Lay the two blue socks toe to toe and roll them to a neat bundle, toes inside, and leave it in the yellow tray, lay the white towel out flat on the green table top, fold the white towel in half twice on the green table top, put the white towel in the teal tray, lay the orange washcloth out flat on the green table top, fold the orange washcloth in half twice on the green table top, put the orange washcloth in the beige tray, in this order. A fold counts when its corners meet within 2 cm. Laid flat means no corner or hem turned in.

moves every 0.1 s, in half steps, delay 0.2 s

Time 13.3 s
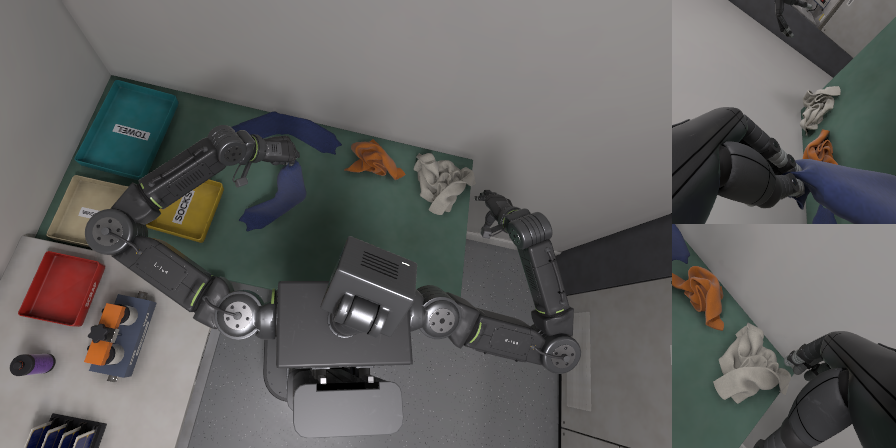C571 R623729333500600499497501600081t513490603i518589604m503589605r489590602l476588586e650717247 L494722363523594527404526491000t513469605i518458606m504459605r489462603l477460591e406699304

L557402459516478494500
L561410461516478494500
L565420462515478493500
L568436468513478494500m500512493e535434523
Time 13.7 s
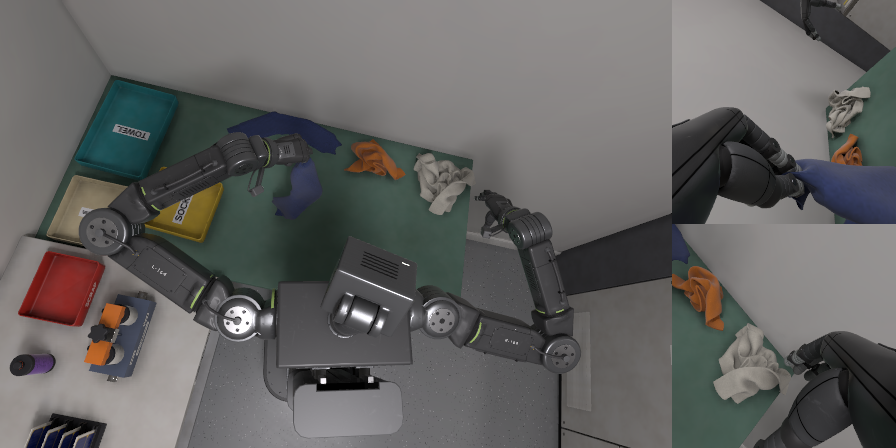C571 R623729333500600499497501600081t513490603i518589604m503589605r489590602l476588586e650717247 L502706357521590537406530482000t513469605i518458606m504459605r489462603l477460591e407691304

L570450471513478494500
L573468474512480495500
L574480479510482497500
L575490480507482499500
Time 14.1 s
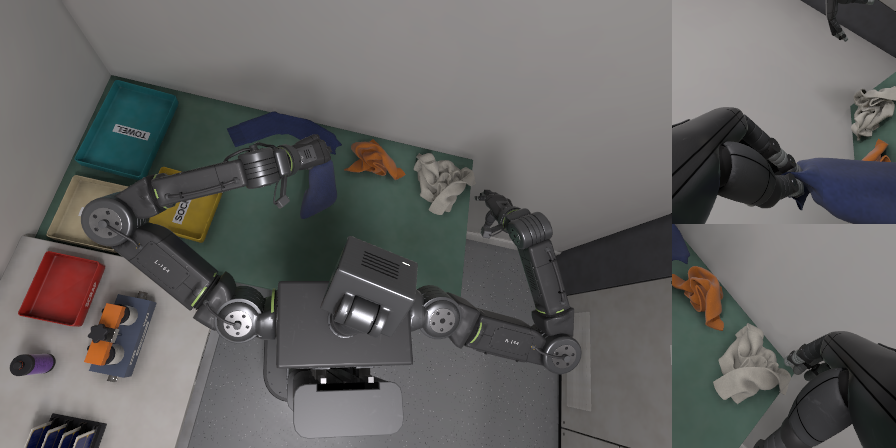C571 R623729333500600499497501600081t513490603i518589604m503589605r489590602l476588586e650716247 L513696353518587546410534473000t513468605i518458606m504458605r489462603l477460591e412681307

L577494482504482499500
L581494481504484499500
L582494479504484499500
L585494479507484499500e598446537
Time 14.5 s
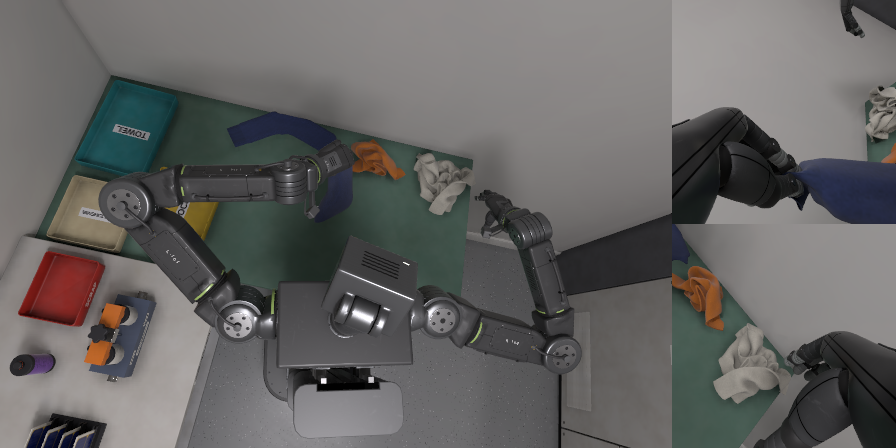C571 R623729333500600499497501600081t513490603i518589604m503589605r489590602l476588586e650716247 L525694350514585551413535465000t512468605i518458606m504458605r489462603l477460591e422673314

L585494479507484499500
L585494479507484499500
L587496481504484499500
L591498480504482499500
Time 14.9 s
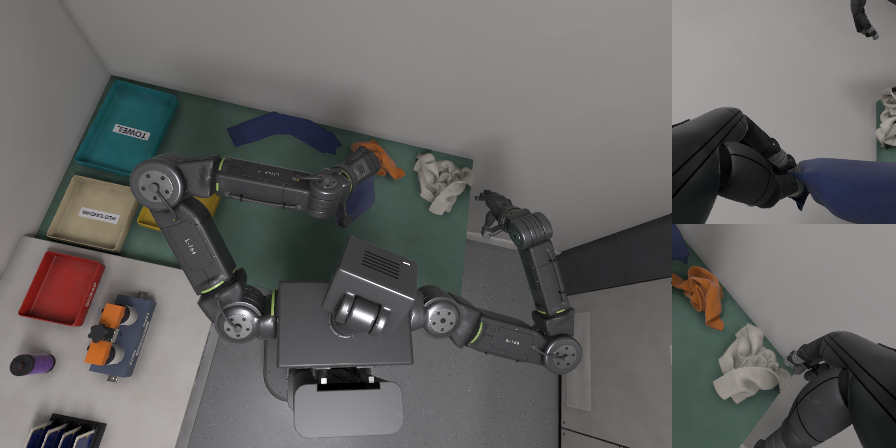C571 R623729333500600499497501600081t513490603i518589604m503589605r489590602l476588586e650716247 L539694348509583554416536459000t512468605i518458606m504458605r489462603l477460591e437665320

L594500480504482499500e625450498
L597502478506484500500e630436473
L592502479506484500500e624432454
L567500482i496526485
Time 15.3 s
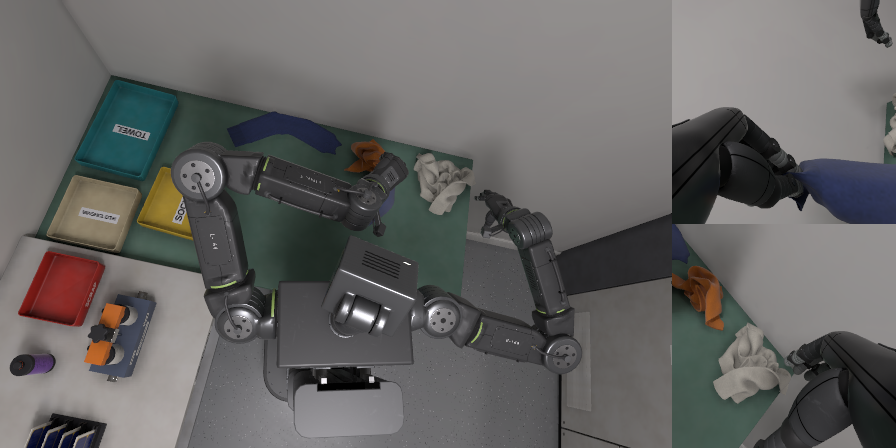C571 R623729333500600499497501600081t513490603i518589604m503589605r489590602l476588586e650716247 L554693345504582557421537451000t512468605i518458606m504458605r489462603l477460591e456658323

hold
hold
hold
L497500497502500499500
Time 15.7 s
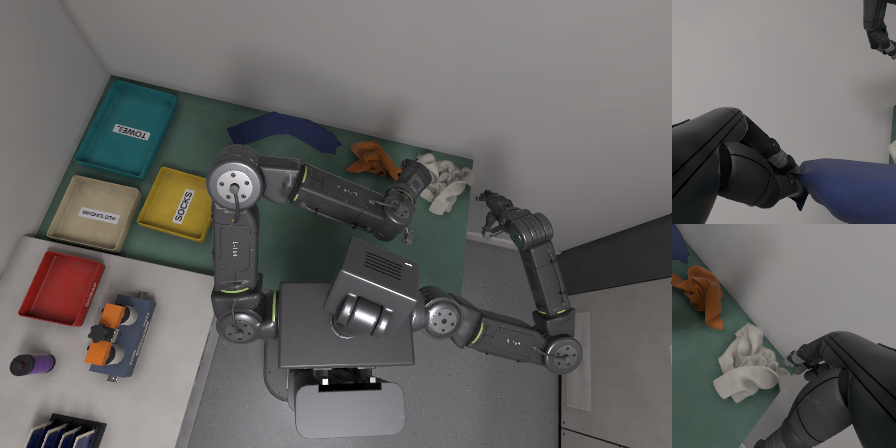C571 R624729333500600500497500600081t513490603i518589604m503589605r489590602l476588586e650716247 L564694343500581558424538447000t512468605i518458606m504458605r489462603l477460591e472650318

hold
hold
hold
hold
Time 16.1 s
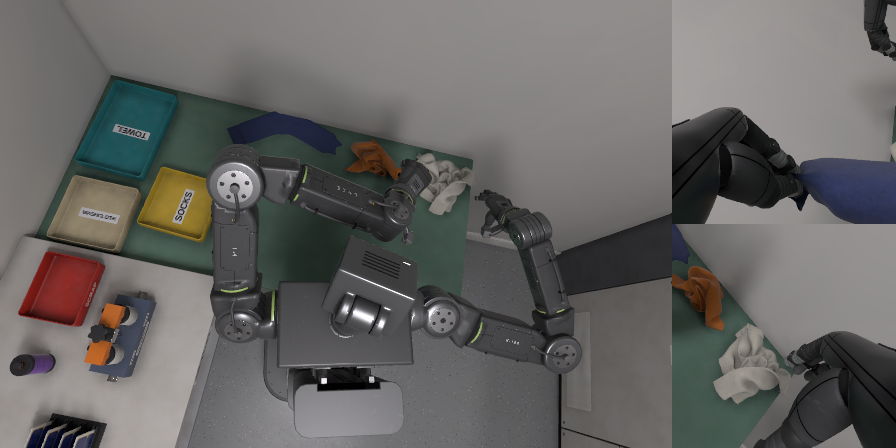C571 R623729333500600499497501600081t513490603i518589604m503589605r489590602l476588586e650716247 L564694343500581559424538448000t512468605i518458606m504458605r489462603l477460591e472649317

hold
hold
hold
hold
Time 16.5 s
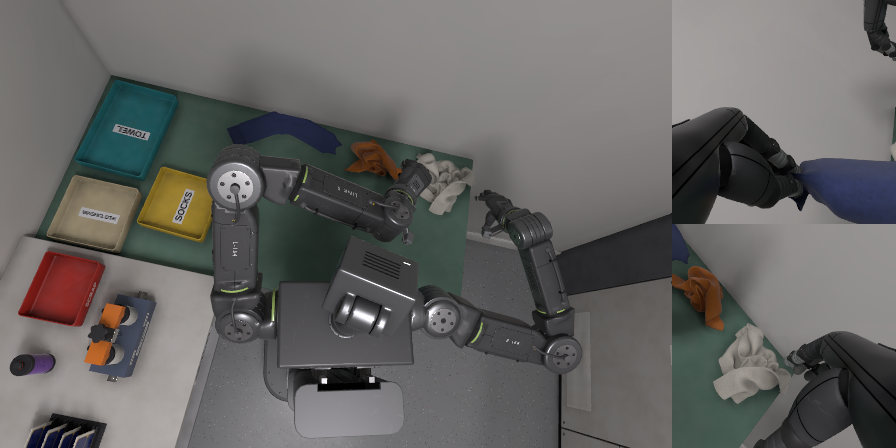C571 R623729333500600499497501600081t513490603i518589604m503589605r489590602l476588586e650716247 L564694343500581559424538448000t512468605i518458606m504458605r489462603l477460591e472649317

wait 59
R497508500503486500500t500505501i500495501m500494500r500495500l500496502
R498518504505472503500t500511501i500489501m500489500r500489500l500492504e493524492
R497526505507462505500t500511501i500487501m500488500r500488500l500492504
R498530507508456506500t500512500i500489500m500488500r500488500l500494503
R497532508510456505500t500511500i500489500m500488500r500488500l501492502e492528494
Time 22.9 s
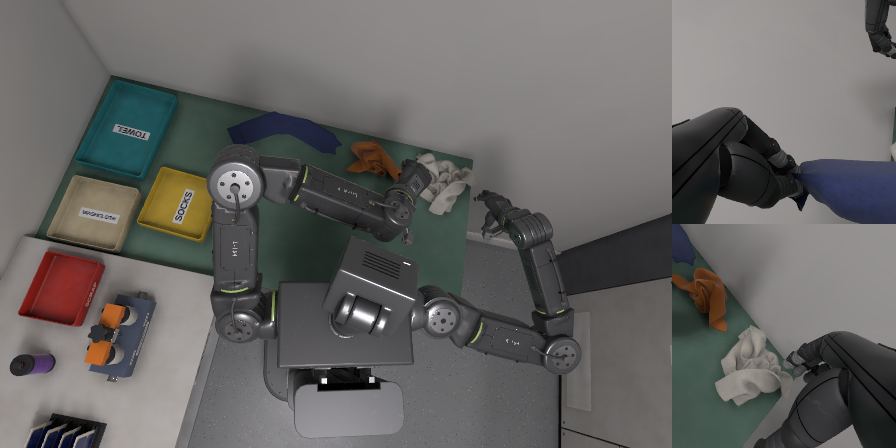C571 R623730333500600500491500600076t513495604i518583606m503584605r490584602l476584588e650717247 L564694343500581559424538448000t512468605i518458605m504458605r489462603l477460591e472649317

R498532507508456503500t500511500i500491500m500489500r500489500l501490502e492532499
R497532508508456503500t500511500i500495500m500497500r500494500l500491501
R497532508507454505500t500501500i500499500m500499500r500499500l500498500
R498532510508454506500t500503500i500497500m500498500r500499500l500498500
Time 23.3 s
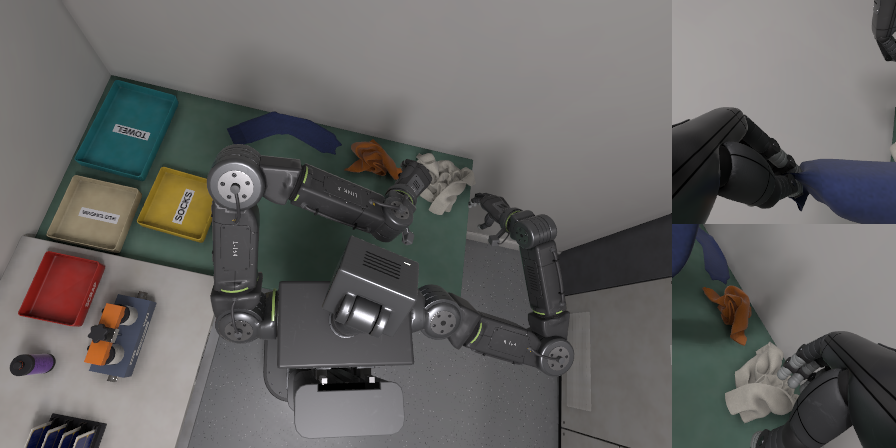C571 R623735335496600504468495595047t513509605i518569606m503569605r490569602l477573592e649722246 L564694343500581559424538448000t512468605i518458605m504458605r489462603l477460591e472649317

R499532508508454506500t501517496i500488498m500492499
R499530508510454505500t500501500i500499500m500498500
R498532507508456503500t500496500
R497532508508456503500
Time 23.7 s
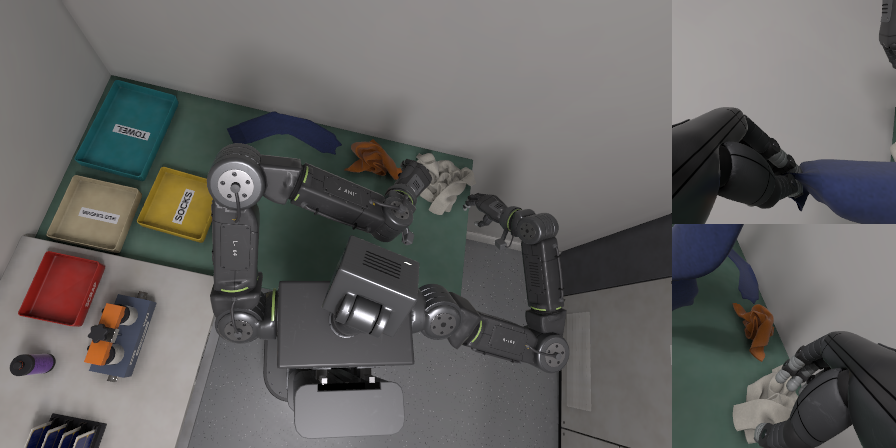C571 R623741337492599506445490583034t513517604i518563605m503565605r490567602l477569592e648724247 L564694343500581559424538448000t512468605i518458605m504458605r489462603l477460591e472649317

R497532508508456503500
R497530508508454506500
R497530508508454506500e512484532
R497530508507454505500
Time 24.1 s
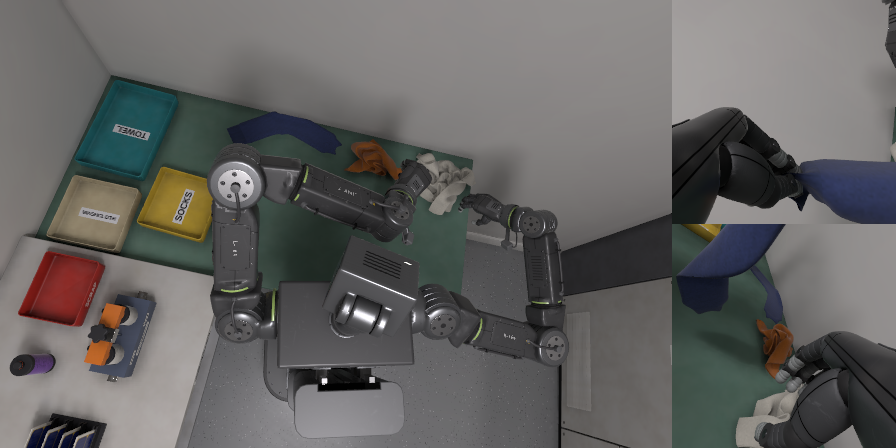C571 R623746339488599508427485566039t513514604i518565606m503565605r490566602l477568592e649724250 L564694343500581559424538448000t512468605i518458605m504458605r489462603l477460591e472649317

R497528508508458503500
R497520505505470503500
hold
L497498497
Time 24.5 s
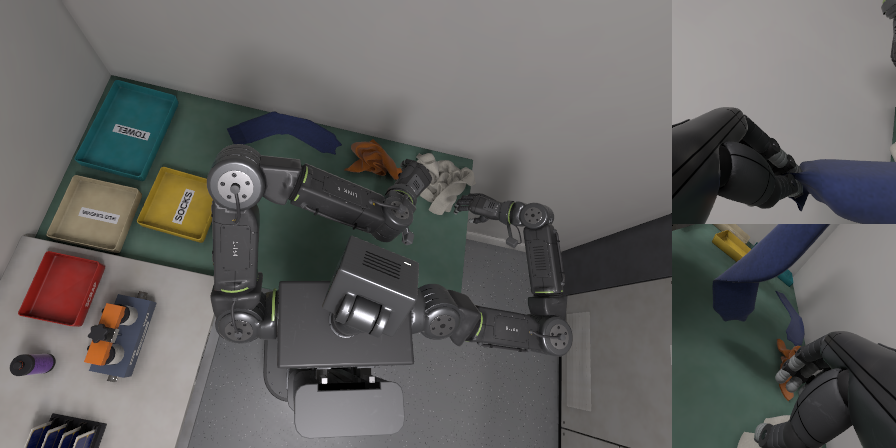C571 R622751340483598508413481545040t513513604i518566606m503565605r490566602l477568592e651722255 L564694343500581559424538448000t512468605i518458605m504458605r489462603l477460591e472649317

hold
hold
hold
hold
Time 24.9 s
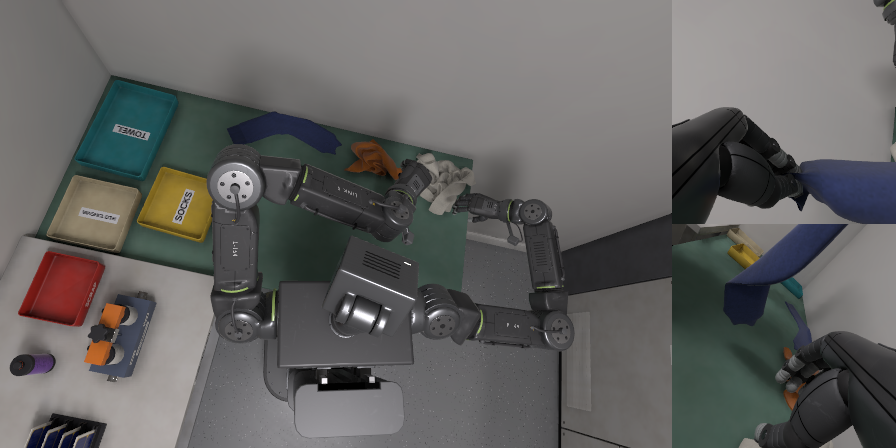C571 R622753341481598508410479538040t513513604i518566606m503565605r490566602l477568592e651721257 L564694343500581559424538448000t512468605i518458605m504458605r489462603l477460591e472649317

hold
R496496498
hold
hold
R497498497
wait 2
L493504501497486497500e514482483
L490510503495474494500e528470468
L488514508494464490500e540464458
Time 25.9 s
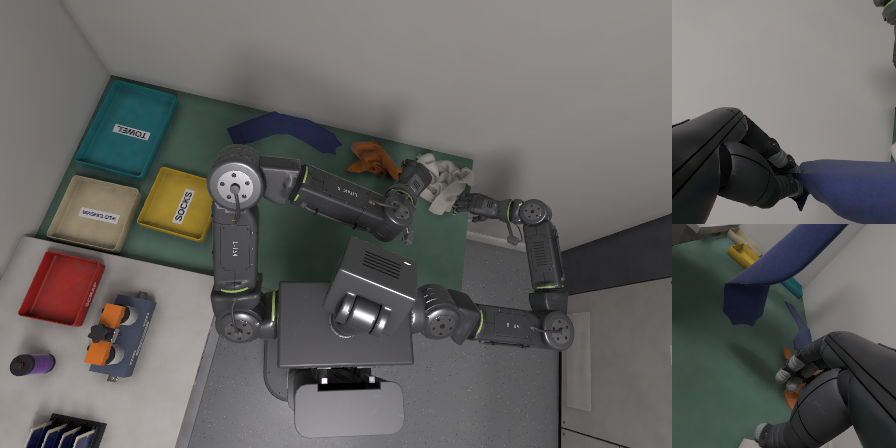C571 R622753341481598508410479539040t513513604i518566606m503565605r490566602l477568592e651721257 L564694343500581559424538448000t512468605i518458605m504458605r489462603l477460591e472649317

L488516508492460488500e544468457
L487518509492458488500
L484518512492456488500
L484516512492456488500
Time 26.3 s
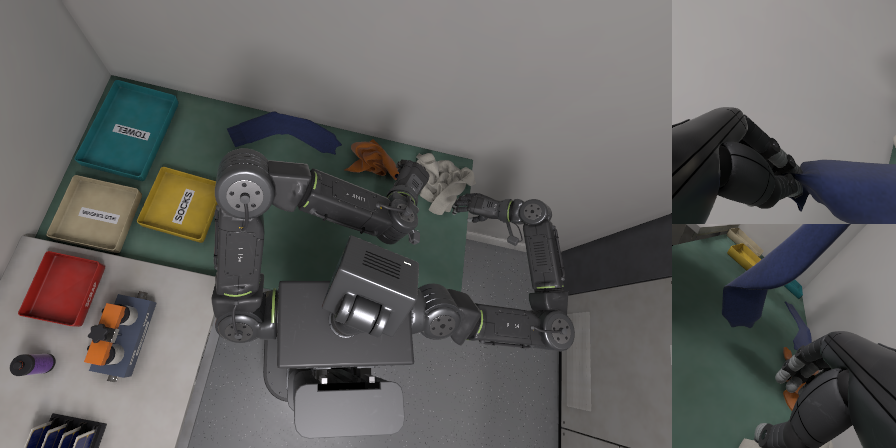C571 R622753341481598508410479539040t513513604i518566606m503565605r490566602l477568592e651721257 L563696344495583556435539435000t511468605i518458605m504458605r489462603l477460591e477645312

L485516510492458488500e540502492
L487516509494458490500
L487516509492458491500
L484516509492458491500e539500487
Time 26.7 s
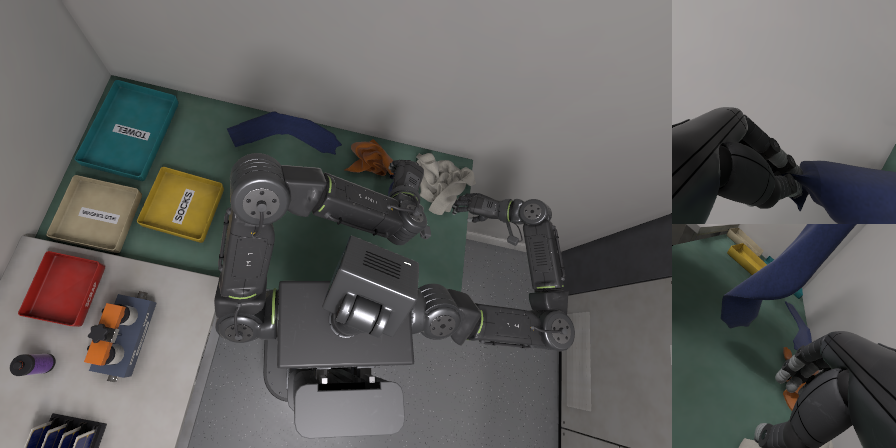C571 R622753341481598508410479539040t513513604i518566606m503565605r490566602l477568592e651721257 L561699346488586549455540420000t511468605i518458605m504458605r489462603l477460591e483644310

L484516509492458488500e540496479
L484516509492458488500e543492471
L485516510492458488500e543494471
L485518510492458488500e543496471
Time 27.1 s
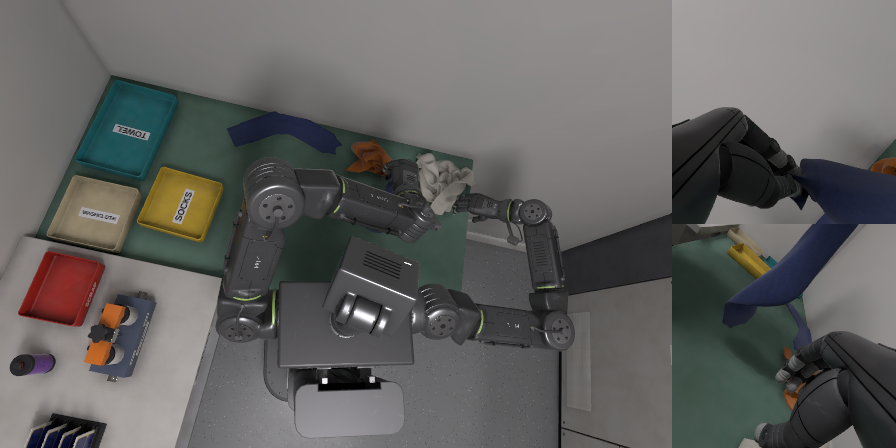C571 R622753341481598508410479539040t513513604i518566606m503565605r490566602l477568592e651721257 L558702348482589542477538410000t511468605i518459605m504457605r489462603l477460591e489644308

L487516509494460490500e542500475
L490510506495470491500
hold
L494502500499494498500
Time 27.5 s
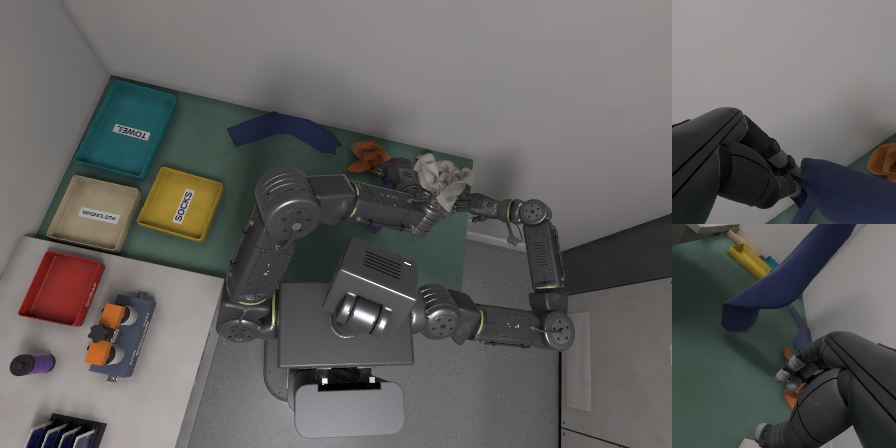C571 R622753341481598508410479539040t513513604i518566606m503565605r490566602l477568592e651721257 L556705350479592533501534406000t510468605i518459605m504457606r489462603l477460591e495643303

L496500498
hold
hold
hold
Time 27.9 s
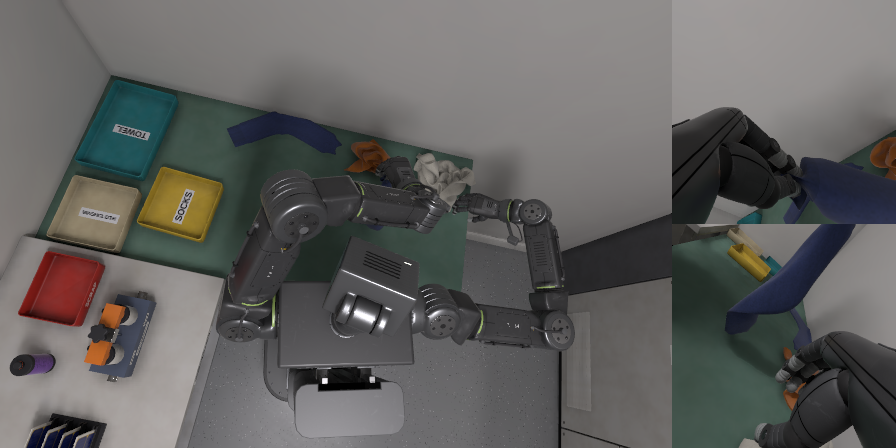C571 R622753341481598508410479539040t513513604i518566606m503565605r490566602l477568592e651721257 L555706350479593530508533406000t510467605i518459605m504457606r489462603l477460591e496643302

hold
hold
hold
hold
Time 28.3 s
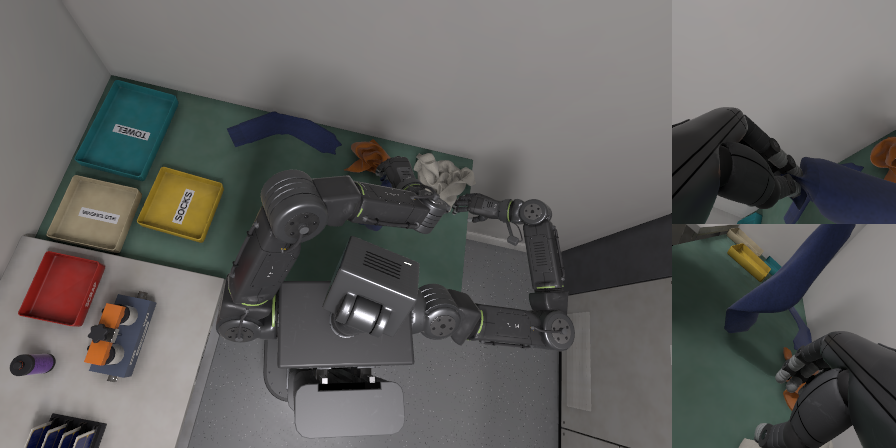C571 R622753341481598508410479539040t513513604i518566606m503565605r490566602l477568592e651721257 L556706350479593530508533406000t510467605i518459605m504457606r489462603l477460591e497643302

hold
hold
hold
hold
hold
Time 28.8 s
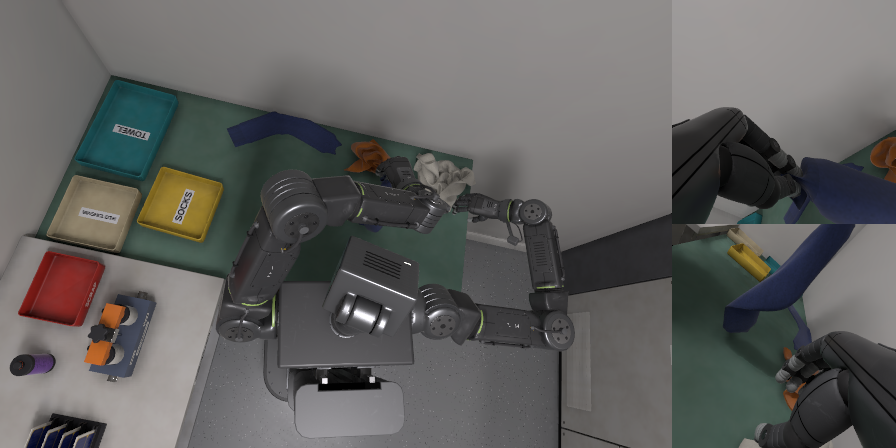C571 R622753341481598508410479539040t513513604i518566606m503565605r490566602l477568592e651721257 L556706350479593531508533406000t510467605i518459605m504457606r489462603l477460591e497643302

hold
hold
hold
hold
